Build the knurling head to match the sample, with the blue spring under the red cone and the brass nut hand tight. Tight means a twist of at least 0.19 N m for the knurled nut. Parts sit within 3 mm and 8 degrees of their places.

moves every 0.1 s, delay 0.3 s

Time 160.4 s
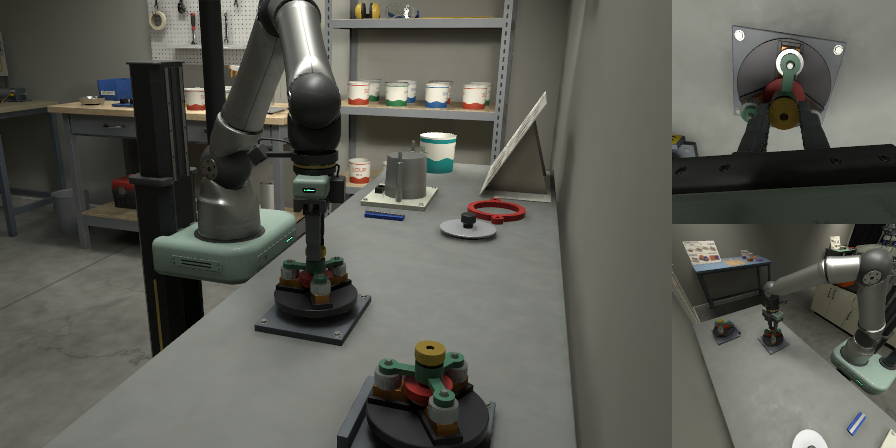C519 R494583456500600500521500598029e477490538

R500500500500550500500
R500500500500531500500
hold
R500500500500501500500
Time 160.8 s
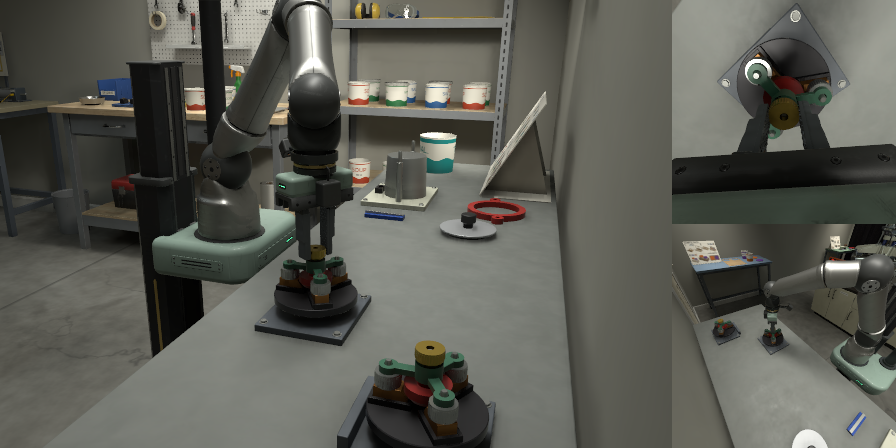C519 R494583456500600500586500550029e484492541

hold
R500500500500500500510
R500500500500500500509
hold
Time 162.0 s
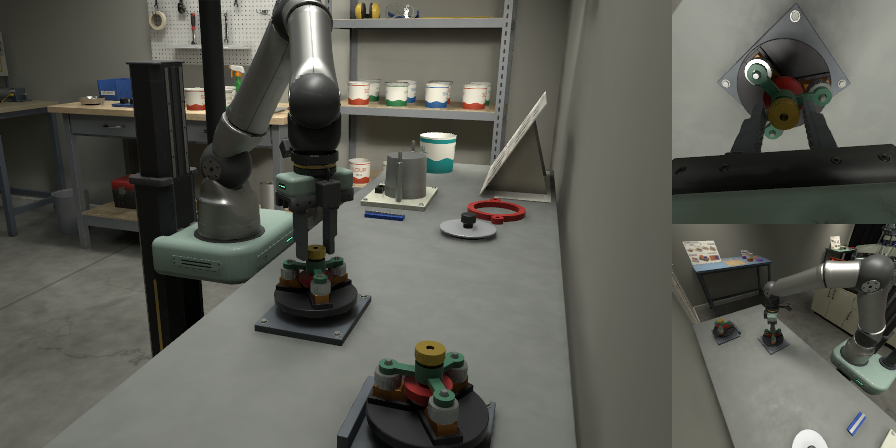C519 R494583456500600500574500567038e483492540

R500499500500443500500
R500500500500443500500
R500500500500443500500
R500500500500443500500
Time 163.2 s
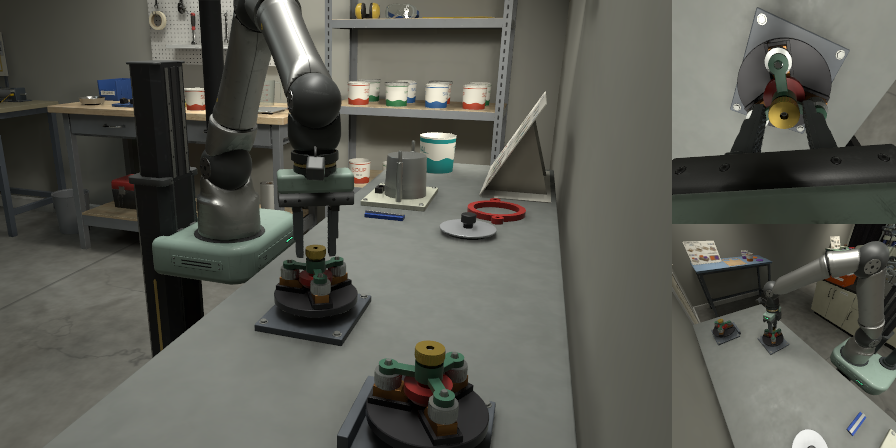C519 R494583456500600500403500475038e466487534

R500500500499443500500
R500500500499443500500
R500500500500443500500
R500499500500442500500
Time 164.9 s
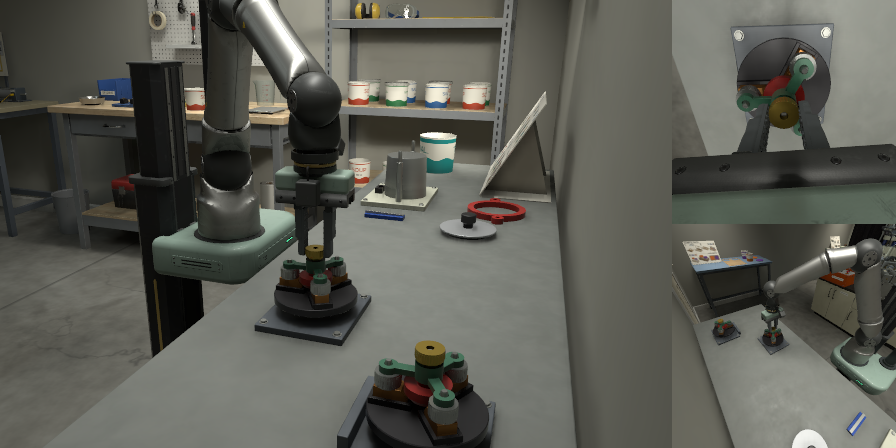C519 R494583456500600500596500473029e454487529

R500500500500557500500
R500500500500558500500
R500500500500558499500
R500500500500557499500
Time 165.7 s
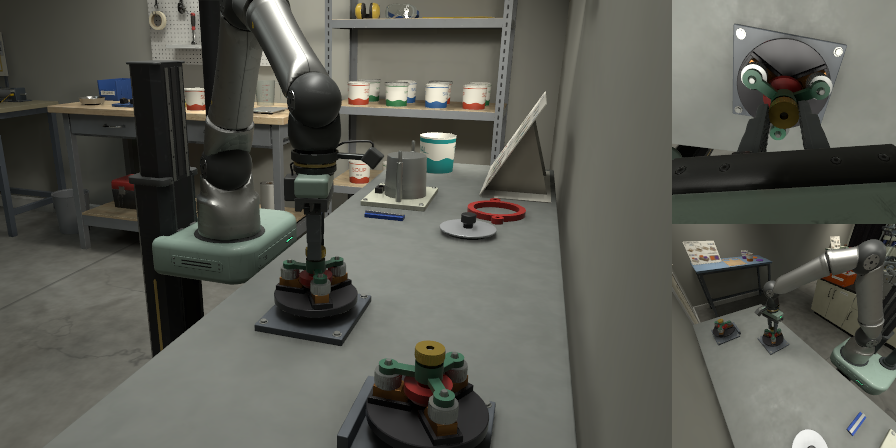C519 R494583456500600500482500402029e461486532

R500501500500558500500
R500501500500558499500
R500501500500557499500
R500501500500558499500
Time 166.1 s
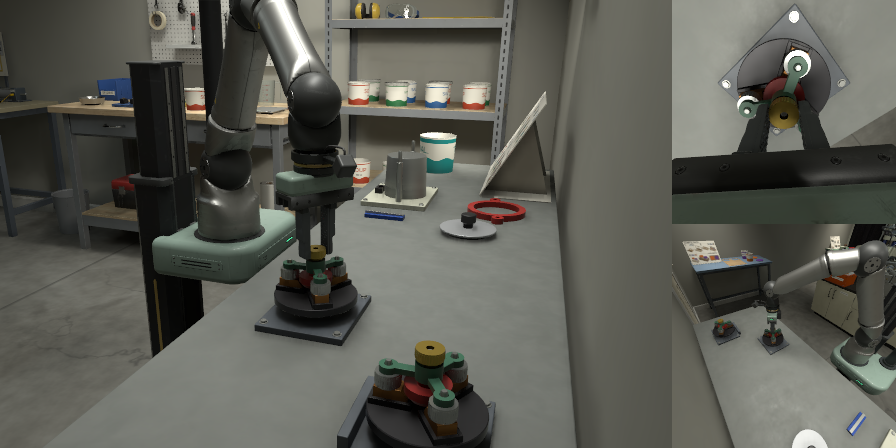C519 R494583456500600500412500452029e465487534

R500501500500558499500
R500501500500557499500
R500501500500557499500
R500501500500558499500
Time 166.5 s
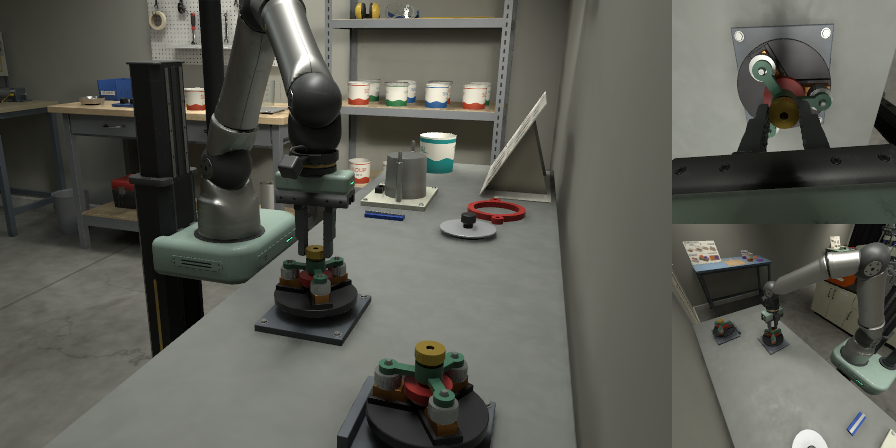C519 R494583456500600500408500538029e469488535

R500501500500558499500
R500501500500558499500
R500501500500558500500
R500501500500558500500
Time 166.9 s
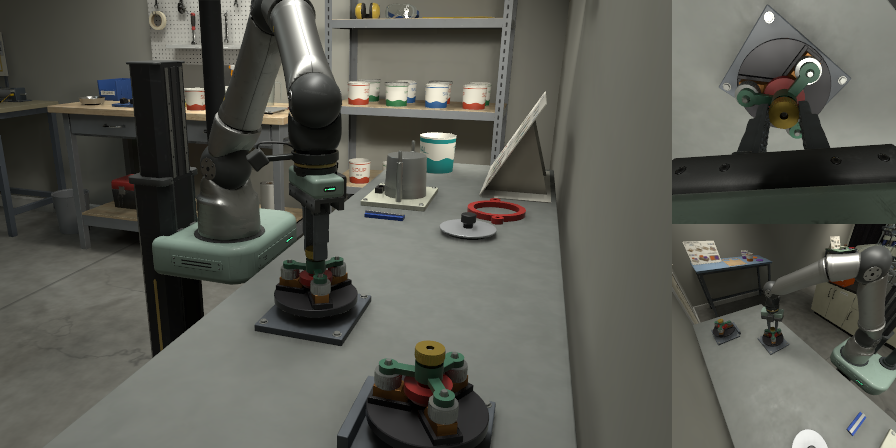C519 R494583456500600500471500596029e474489537

R500501500500557500500
R500501500500557500500
R500501500500554500500
R500501500500533500500
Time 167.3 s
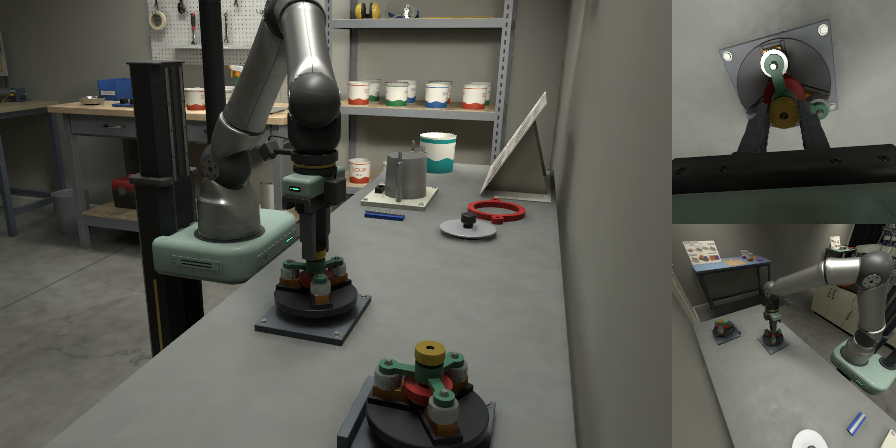C519 R494583456500600500556500583029e480491539

R500501500500511500500
hold
hold
R500501500500500500510
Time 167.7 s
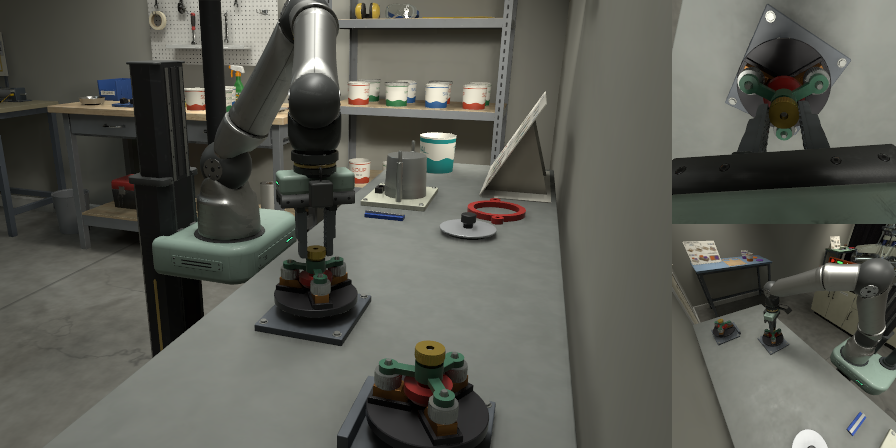C519 R494583456500600500597500525029e487494541

R500501500500500500509
hold
hold
R500500500500496500500
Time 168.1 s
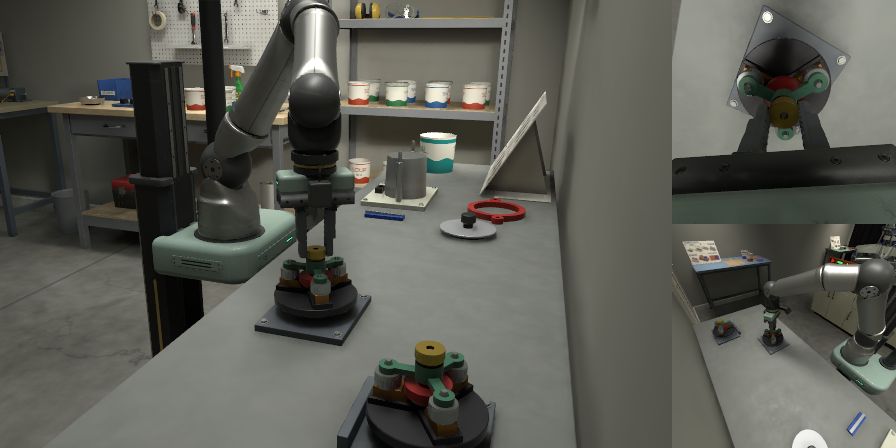C519 R494583456500600500597500523038e487494541

R500500500500478500500
R500500500500459500500
R500499500500451500500
R500500500500449500500
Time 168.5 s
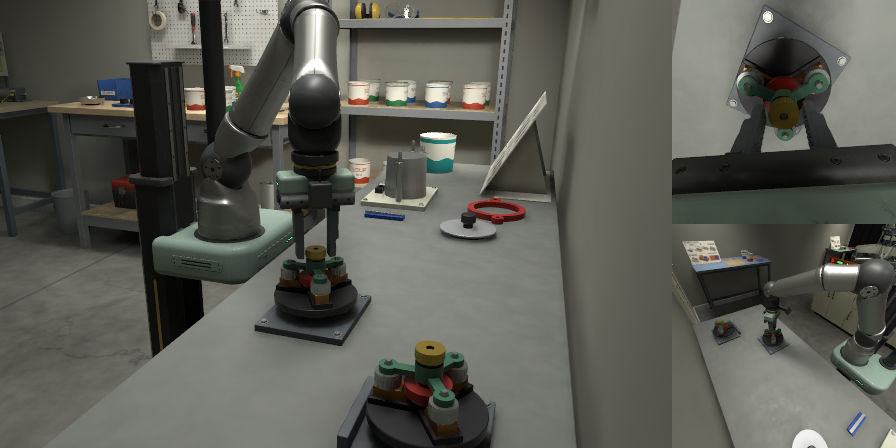C519 R494583456500600500597500525038e487494541

R500500500500449500500
R500500500500449500500
R500500500500449500500
R499500500500449500500
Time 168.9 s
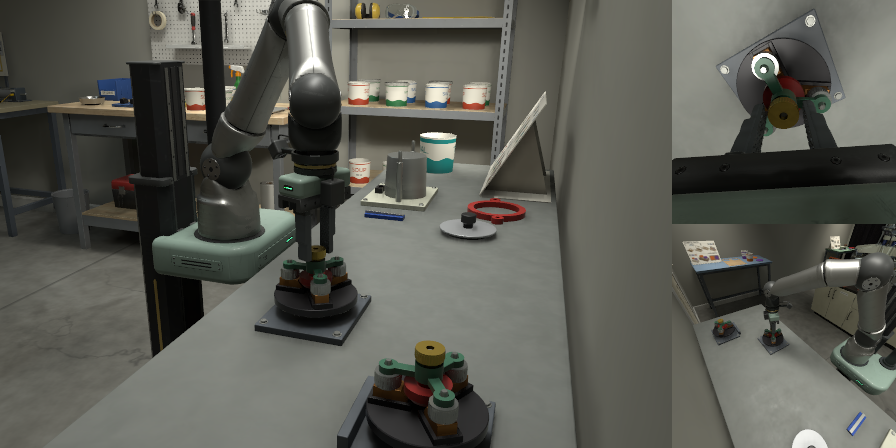C519 R494583456500600500558500582038e481491539

R500500500500449500500
R500500500500449500500
R500500500500449500500
R500500500500450500500
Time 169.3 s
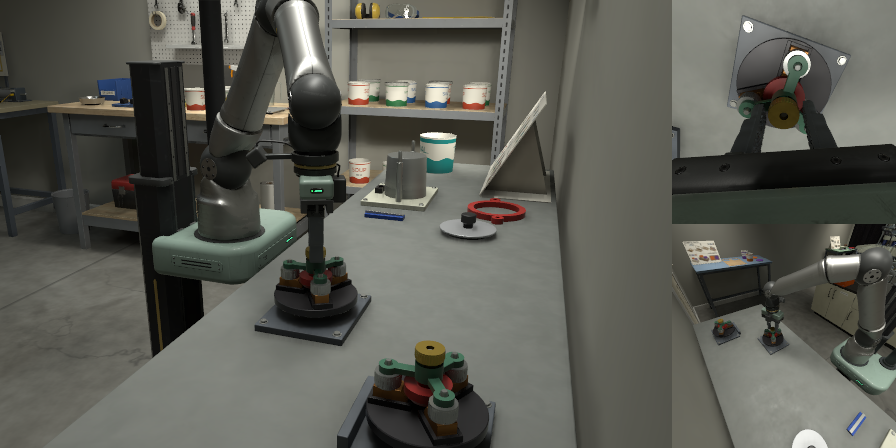C519 R494583456500600500483500598038e475489538

R500500500500450500500
R500500500500449500500
R500500500500449500500
R500500500500453500500
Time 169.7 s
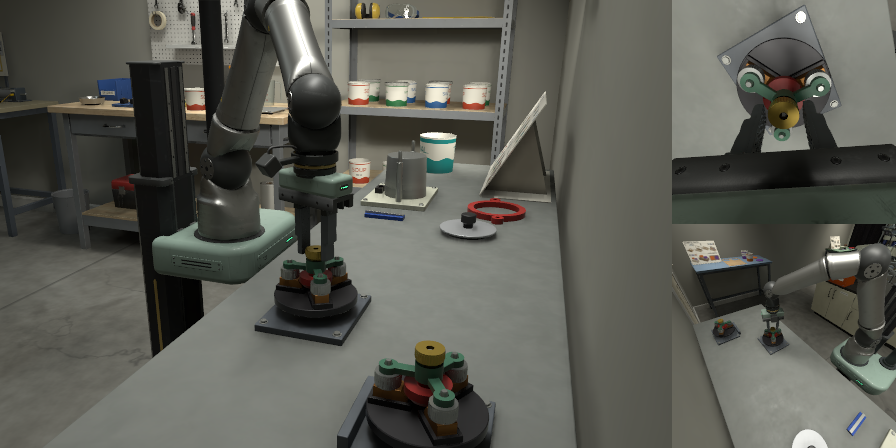C519 R494583456500600500418500557038e470488536

R500500500500471500500
R500500500500490500462
hold
hold
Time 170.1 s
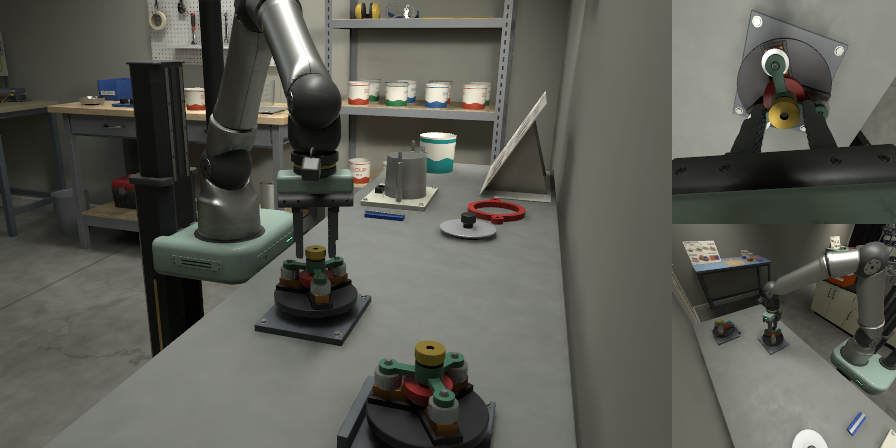C519 R494583456500600500401500485038e466487534

hold
R500500500500504500500
R500500500500520500500
R500500500500538500500
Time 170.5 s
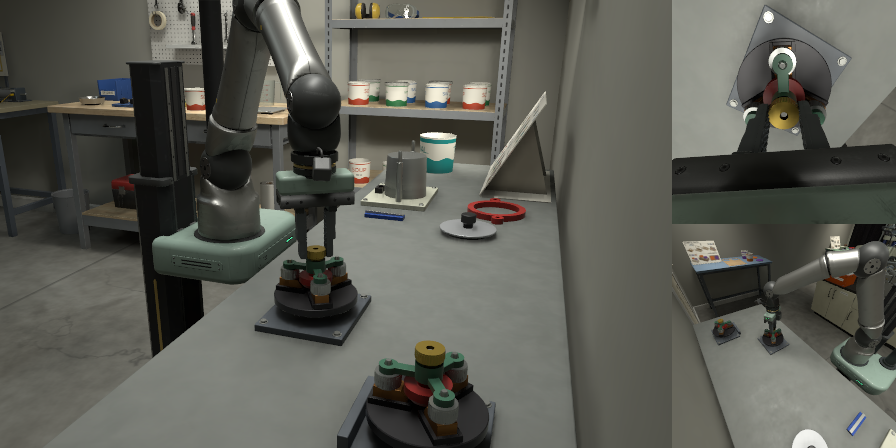C519 R494583456500600500403500476029e466487534

R500500500500546500500
R500500500500547500500
R500500500500546500500
R500500500500546500500
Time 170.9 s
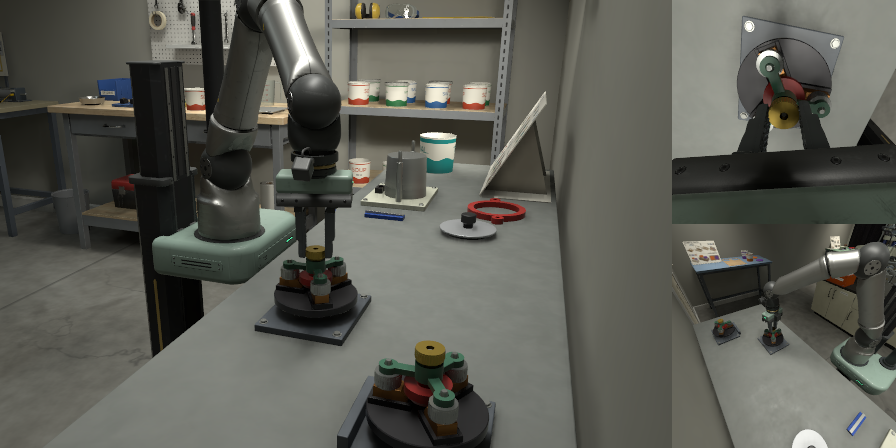C519 R494583456500600500401500516029e467487535

R500500500500547499500
R500500500500547499500
R500500500500547500500
R500500500500546500500
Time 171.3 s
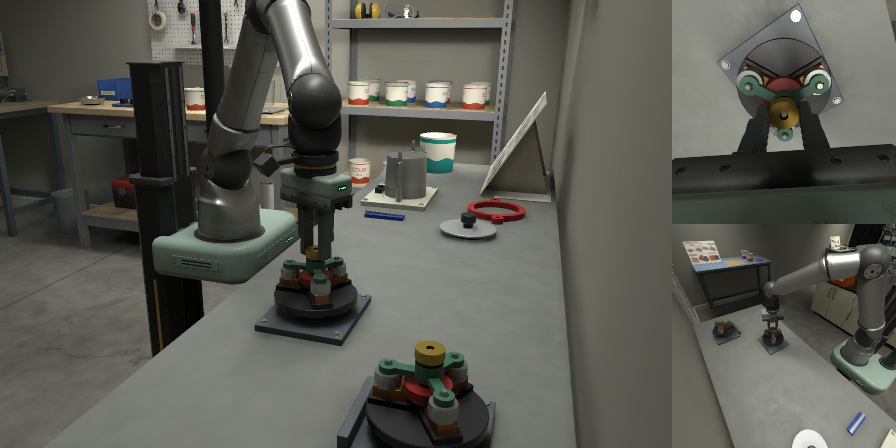C519 R494583456500600500436500577029e471488536

R500500500500543499500
R500500500500540499500
R500500500500534500500
R500500500500527500500
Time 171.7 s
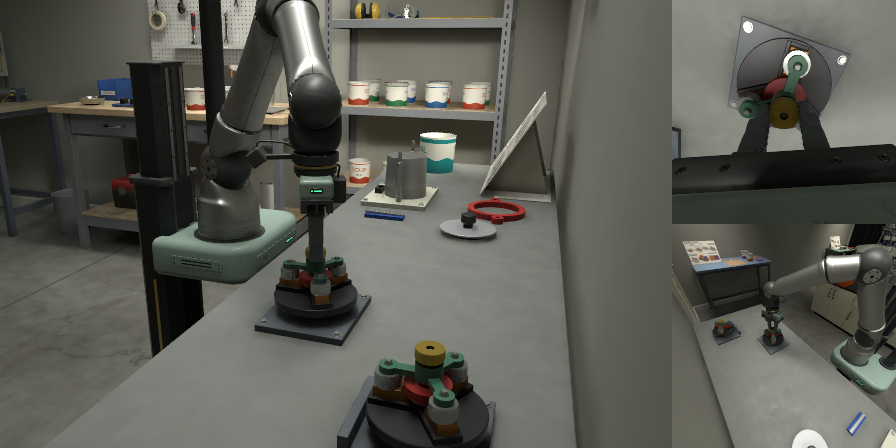C519 R494583456500600500501500600029e476489538

R500500500500516500500
R499500500500507500500
hold
hold
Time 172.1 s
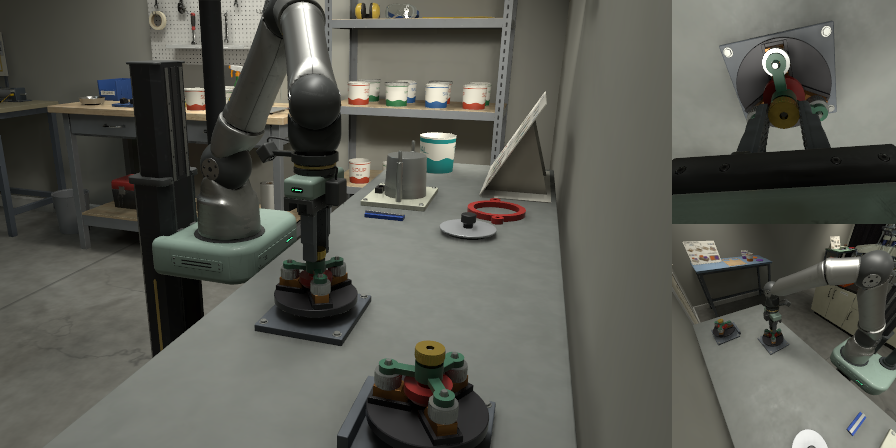C519 R494583456500600500544500590030e479490539

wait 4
R499500500500502500520
hold
R500500500500501500500
hold
R500497500
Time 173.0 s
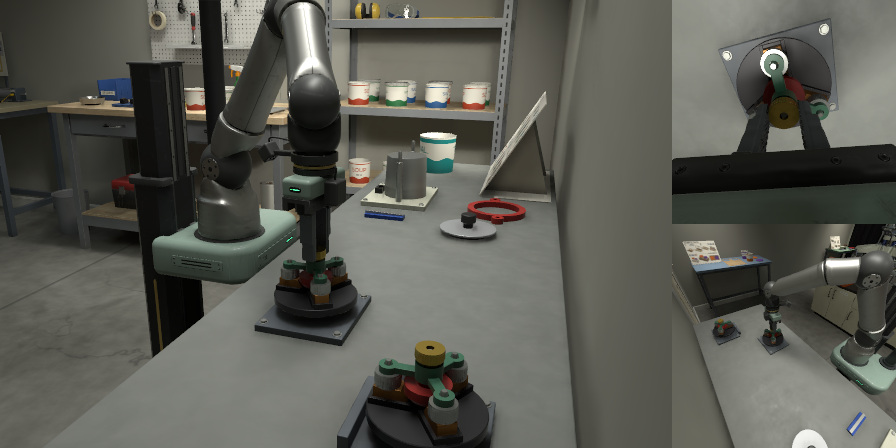C519 R494583456500600500547500588038e479491539

R500490500
R500478500
R500465500
R500456500
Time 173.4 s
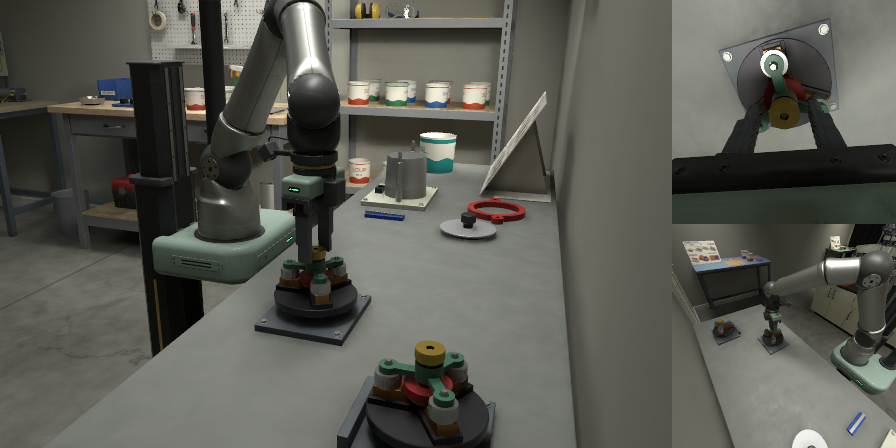C519 R494583456500600500548500588050e479490539

R500454500
R500462500
R499474500
R500486500
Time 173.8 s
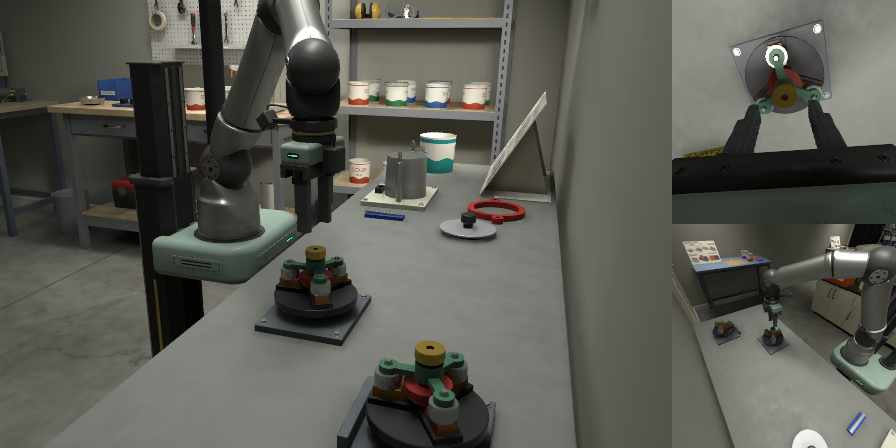C519 R494569456500600500548500588050e475488542

R500495500
hold
hold
hold
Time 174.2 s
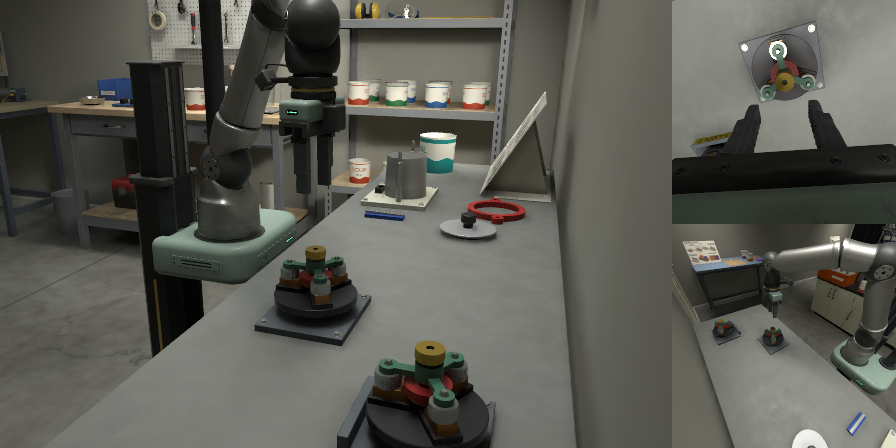C519 R494556456500600500548500588050e473486544

hold
hold
hold
hold
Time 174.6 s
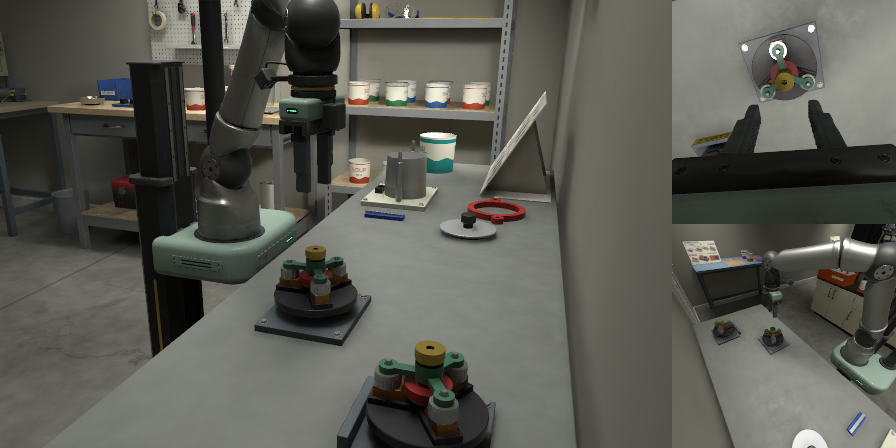C519 R493556456500600500548500588050e473486544

hold
hold
hold
hold
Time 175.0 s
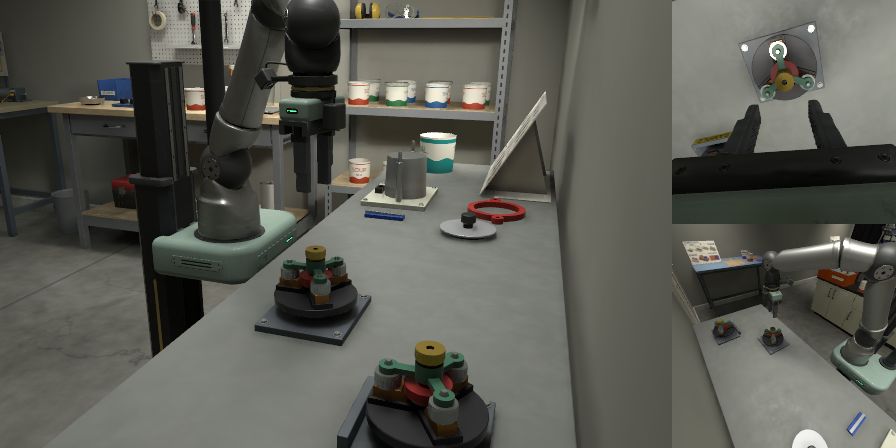C519 R493556456500600500548500588050e473486544

done
